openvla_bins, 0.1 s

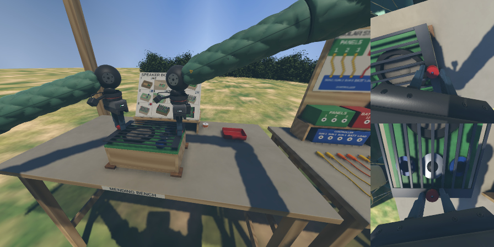R -25 29 527, 0 91 42, -9 -42 90, 36. L -296 11 562, -1 90 43, -82 -25 52, 36. Camera 397, 0 -91 -42

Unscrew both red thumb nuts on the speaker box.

128 128 128 128 128 128 48 128 128 128 128 128 128 48
